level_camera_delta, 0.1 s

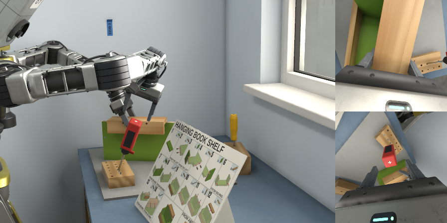R -110 345 1540, -30 89 35, -92 -37 14, 76. L -146 454 1785, 41 91 -7, -18 1 -98, 76. Base. Camera 613, -1 22 98, 100 3 0

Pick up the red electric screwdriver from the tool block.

R501507500502503501500 L500500500500500500460 B500500500
